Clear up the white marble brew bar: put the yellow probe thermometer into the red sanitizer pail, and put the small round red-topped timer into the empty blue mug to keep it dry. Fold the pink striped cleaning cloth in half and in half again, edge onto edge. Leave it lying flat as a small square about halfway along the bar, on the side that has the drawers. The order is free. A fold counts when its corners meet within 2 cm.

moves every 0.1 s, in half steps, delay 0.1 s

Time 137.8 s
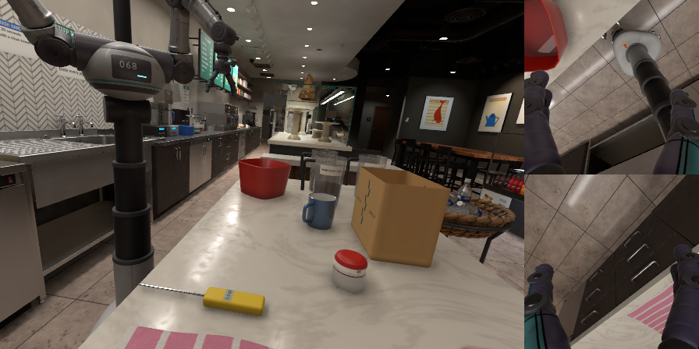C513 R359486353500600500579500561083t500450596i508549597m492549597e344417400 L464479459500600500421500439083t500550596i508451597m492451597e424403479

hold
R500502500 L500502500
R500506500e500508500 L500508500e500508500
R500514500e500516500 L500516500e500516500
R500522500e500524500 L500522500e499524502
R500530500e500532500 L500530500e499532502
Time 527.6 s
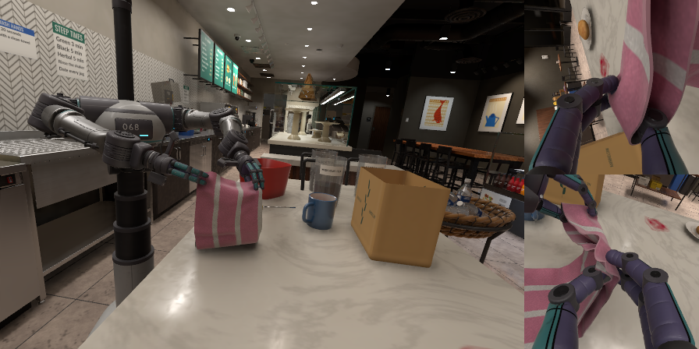C513 R471532370596527494504466406000t500495597i508502597m492501598e381507395 L500536378543542420481591537000t500502598i508499597m492499597e466504464

R500534497466506512500 L500538493
R499534502465504511500 L498534496496500499500
R495528506466500510500 L496530502
R495526511469494509500 L495526506500502500500
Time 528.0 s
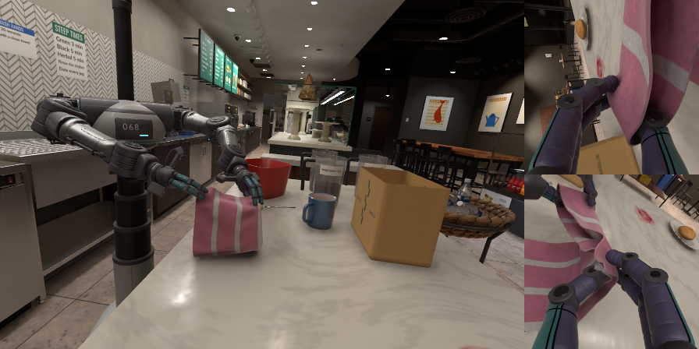C513 R471539369593532484505443418000t500495597i508501597m492501598e381510395 L500544376544539419482592534000t500502598i508499597m492499597e464512461

R494522518469490509500 L496520512504506501500
R493518522469488509500 L496516519506508502500
R492518529470486510500 L495516524506506502500
R491520533471484509500 L494516525506506505500
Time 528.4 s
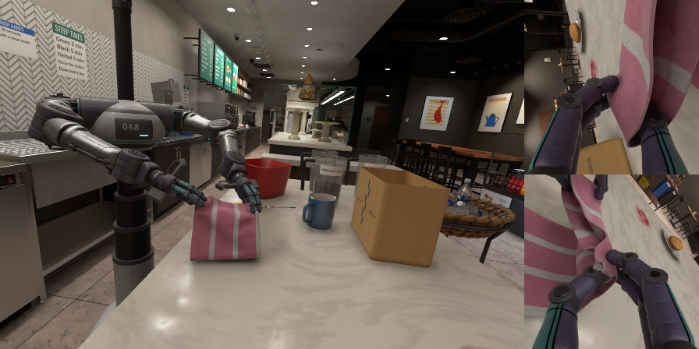C513 R470545373592534482515425436000t500495597i508501597m492501598e379512394 L499549379541541418482591537000t500502598i508499597m492499597e466514465

R491522536471484506500 L493518530506506505500e520502530
R491524536470484500500 L492520531508506503500e519502531
R490524537471484499500 L494520532510506503500e517498525
R488524536472486497500 L493520530510506503500
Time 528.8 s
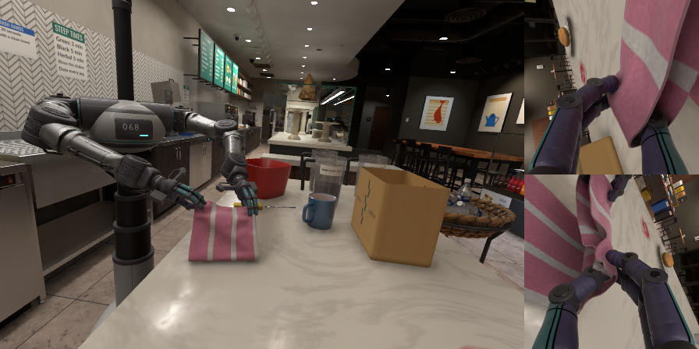C513 R468550380593532485523413456000t500495597i508501597m492501598e376516393 L498554385536547419481588543000t500502598i508499597m492499597e470513471

R491524533472486497500 L494520528509504504500
R492526531474486496500 L494520528509504504500
R492526529478488496500 L496520526508504503500
R492528529485490497500 L495522524506504502500
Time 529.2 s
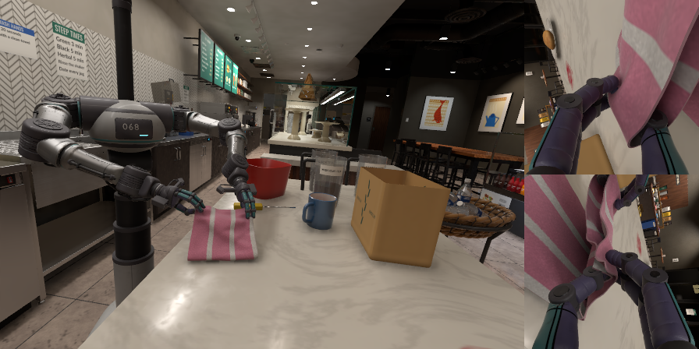C513 R466554387595528489524406474000t500495597i508501597m492501598e373522393 L496557390532553421481585549000t500502598i508500597m492499597e472513474

R491530526488492496500 L495524524504504501500
R492530524488492496500e487546515 L495524521504504501500
R493528522487492498500e488544516 L495522521505504504500
R493528520488492496500 L494520518505504504500
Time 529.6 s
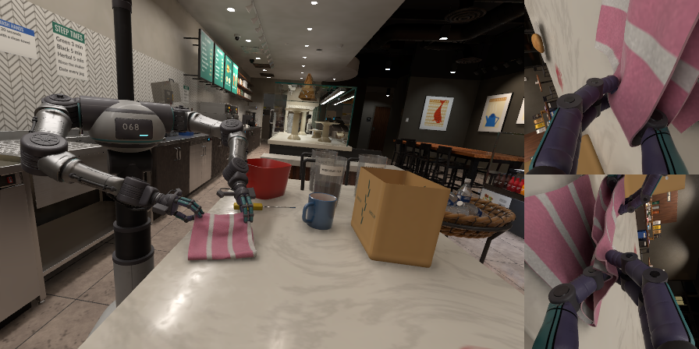C513 R464561392597524492523404486000t500495597i508501597m492501598e371531395 L495562395529556422481583552000t500502598i508500597m492499597e473514477

R494524518490494497500 L497518515504504501500
R495518514491496499500 L498514513
R497508508496496499500 L499508509502502501500
hold
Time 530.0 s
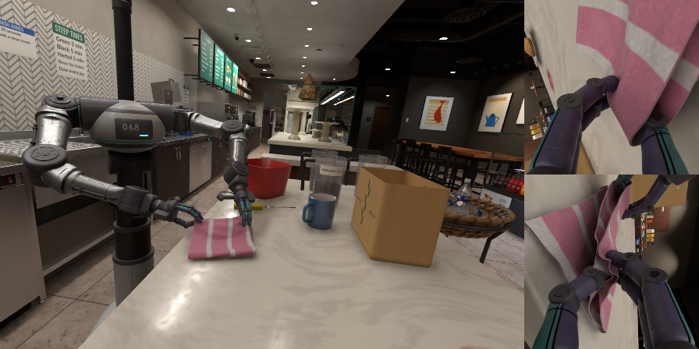C513 R463566396597522495522402495000t500495597i508501597m492501598e368539399 L494567399526559423481581555000t500502598i508500597m492499597e474515479

hold
R500500500
hold
hold
R499498502492498494500
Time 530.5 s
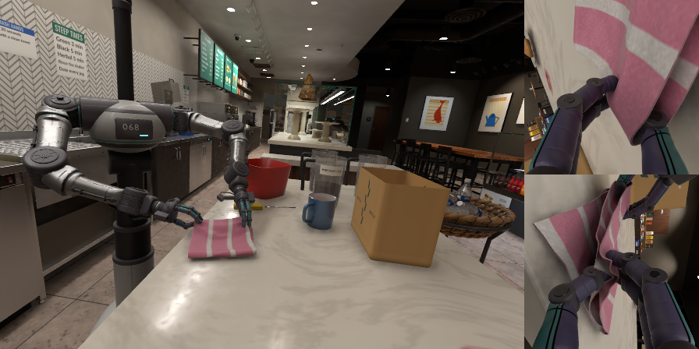C513 R463566396597522496522402495000t500495597i508501597m492501598e368539399 L494567399526559423481581556000t500502598i508500597m492499597e474514479

R500498503485498489500
R502498504478496486500
R500500500472496484500
R496506495470496483500
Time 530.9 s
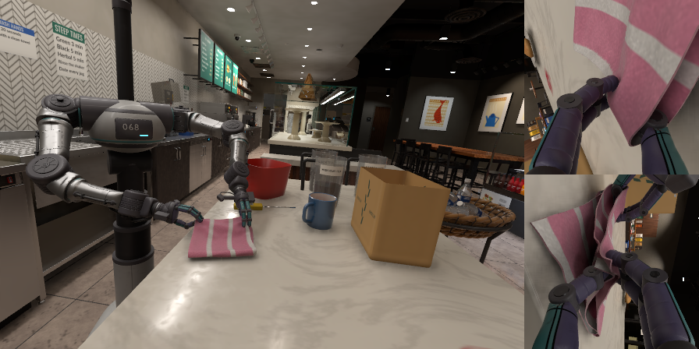C513 R463565397599514496515401505000t500495597i508501597m492501598e367546405 L494567399526559423481581556000t500502598i508500597m492499597e474514479

R495506494471496482500e519530566
R497502498471496482500e516508532
R498500499471496482500
R500500500470496480500
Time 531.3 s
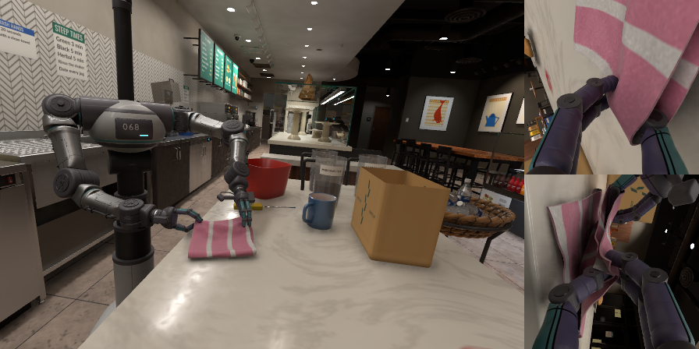C513 R463567396600499498500404528000t500495597i508501597m492501598e371555420 L494567399526559423481581556000t500502598i508500597m492499597e474514479

R501500498469498482500
R500498497473498486500
R500498497479498487500
hold
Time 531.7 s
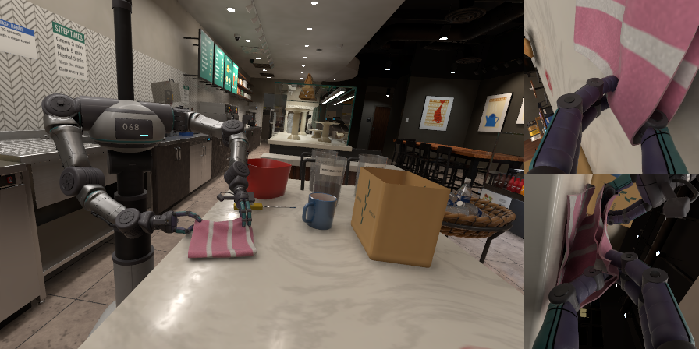C513 R463566396599488501488411544000t500495597i508501597m492501598e374553419 L494567399526559423481581556000t500502598i508500597m492499597e474514479

hold
hold
R500500507 L502500504
R501500513504502501500 L504500508
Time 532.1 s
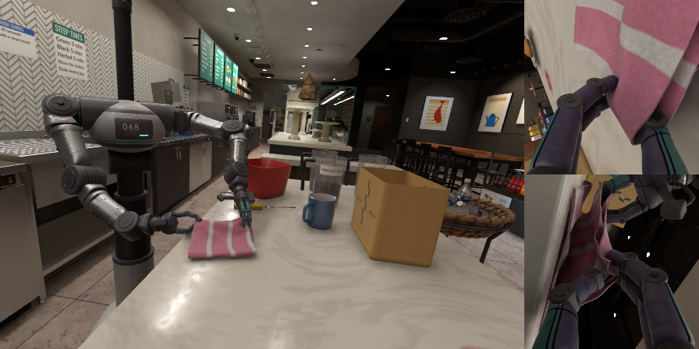C513 R463566396599485502485413548000t500495597i508501597m492501598e375552419 L495567399526559423481581556000t500502598i508500597m492499597e474514479

R502500514506504502500 L505500511
R501500516506504502500e488508503 L503500512
R503498517507502500500e490508503 L505500511
R502498514507502500500 L505500511
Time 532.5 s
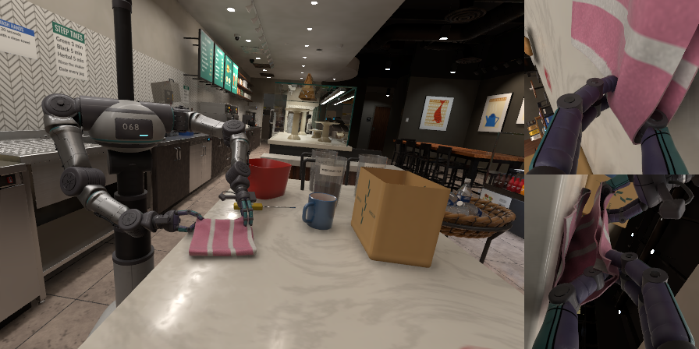C513 R463566400599486499487411544000t500495597i508501597m492501598e373554421 L495567401526559423481581556000t500502598i508500597m492499597e474514482

R501500508
hold
hold
hold
R500498500505502506500
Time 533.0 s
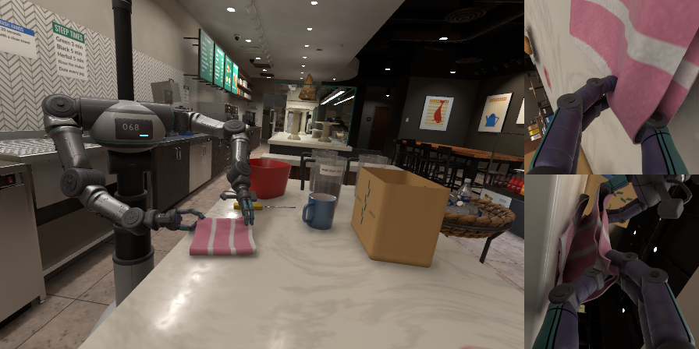C513 R464567401599486498488410542000t500495597i508501597m492501598e372555421 L496567402526559423481581556000t500502598i508500597m492499597e475514482

R500498500511504515500 L500500497
R502500501516506522500 L501500496503500500500
R503500500521506525500 L501498496
R503498500523506527500 L501498496
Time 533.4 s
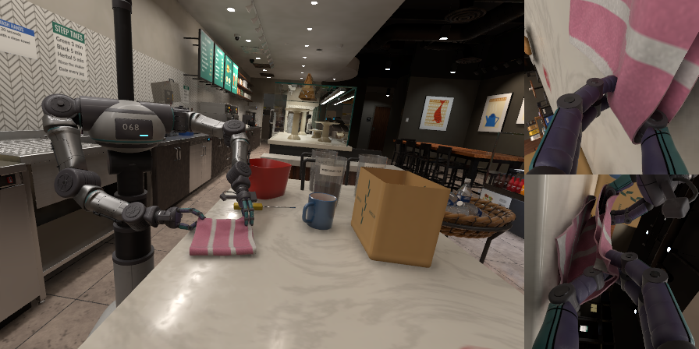C513 R464567401600498495500406534000t500495597i508501597m492501598e369554417 L496567402526560424481580557000t500502598i508500597m492499597e474513481

R502500501523506529500 L501500496502502501500
R502502501523506529500 L501502496
R501502498523506529500 L501502496
R501502498522506528500 L502502497503500500500
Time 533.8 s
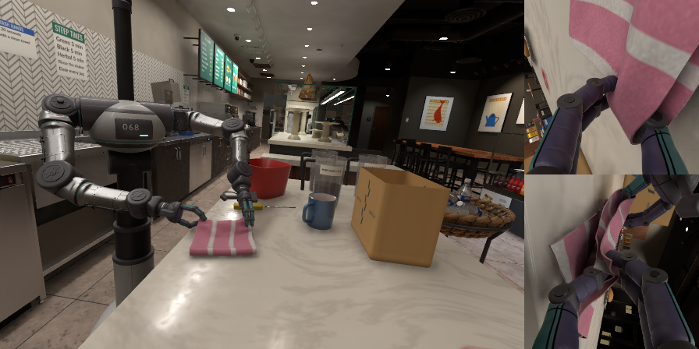C513 R464567401598518492519404520000t500495597i508501597m492501598e368548407 L496567401525560424481580557000t500502598i508500597m492499597e474513479

R500504500522506528500 L501504498
R500508500519504531500 L500506497502502501500
R500512500518502533500 L498508499
R501512498514502528500 L500506500500500500500
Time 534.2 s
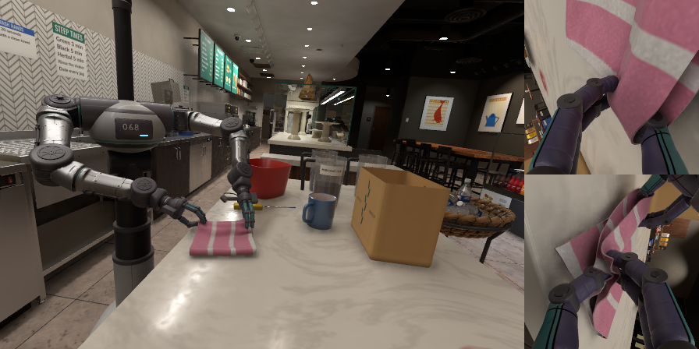C513 R465569400590543493543410503000t500495597i508501597m492501598e374531397 L496569400524562425481579559000t500502598i508500597m492499597e473512477

R501508498512502521500 L500506500
R500504500 L500504500
R500502500502500504500
R499500502
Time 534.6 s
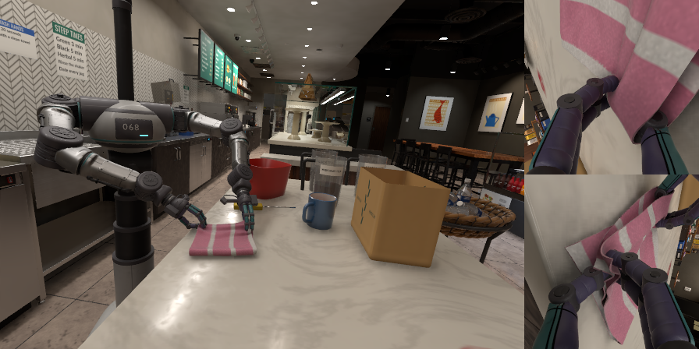C513 R465571400584554495554416497000t500495597i508501597m492501598e378525397 L496570400524562425481579559000t500502598i508500597m492499597e473513477

hold
hold
L498500503498500499500
L499500504494500498500t500480487
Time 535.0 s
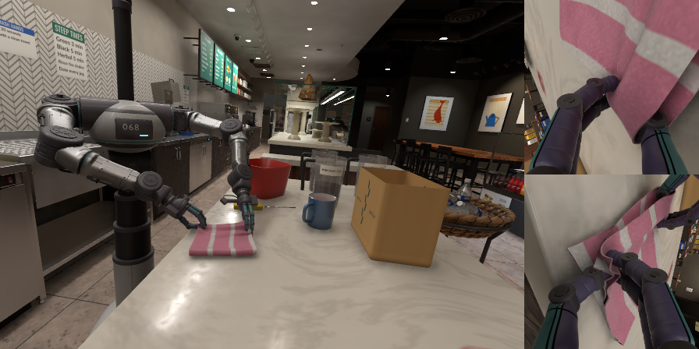C513 R465571400584554495554416497000t500495597i508501597m492501598e378525397 L496570400524561425481579559000t500502598i508500597m492499597e473513477

L499500504491500499500t500486491i500509495m500508495
L498498503491500499500t500493496i500504498m500504498
L499496502492500497500t500502498i500497499m500497500
L500494500492500497500t500500499i500499500m500500501
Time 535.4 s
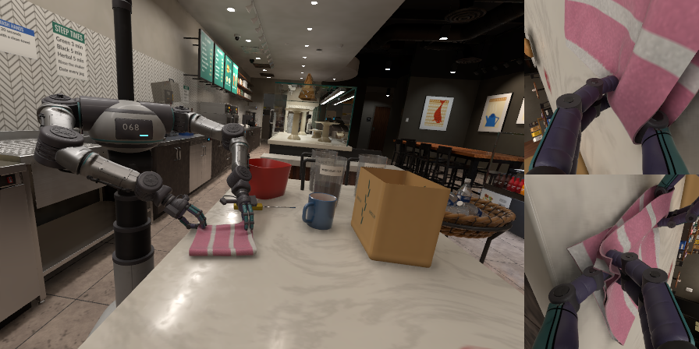C513 R465571400584554495554416497000t500495597i508501597m492501598e378525397 L496569401526556421483583553000t500503597i508499597m492499597e474518482

L498494499492500497500t500503498i500495500m500496500
L498494499491500499500t500501498i500497500m500497500
L500494500490500497500t500504498i500493500m500493500
L500496500491500496500t500502499i500496500m500495500
